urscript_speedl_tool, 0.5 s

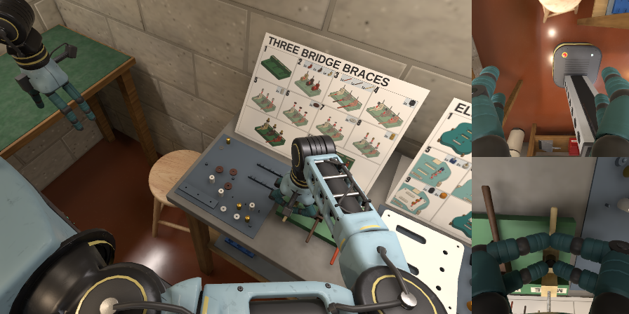R 158 664 334, 1 100 0, -88 1 48, 0, tips 19 -7 108, 19 6 108, -19 10 109, -19 -10 109. L -392 506 500, 0 100 0, 86 0 -52, 112, tips 19 66 131, 19 -66 131, -19 -66 131, -19 66 131. Base. Camera 1553, 2 81 59, 100 -2 0

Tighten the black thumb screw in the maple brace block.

speedl(in_tool([-0.008, 0.023, 0.000, 0.00, 0.02, 1.27]), a=5) # right
rq_move(255) # right
set_thumb([0.000, 0.002, -0.003]) # right
set_index([0.000, -0.004, -0.003]) # right
set_middle([0.000, -0.004, -0.005]) # right
set_ring([0.000, 0.004, -0.005]) # right
speedl(in_tool([0.000, 0.000, 0.000, 0.00, 0.00, 0.00]), a=5) # left
rq_move(0) # left
set_thumb([0.000, 0.000, 0.000]) # left
set_index([0.000, 0.000, 0.000]) # left
set_middle([0.000, 0.000, 0.000]) # left
set_ring([0.000, 0.000, 0.000]) # left
set_base([0.000, 0.000, 0.000])
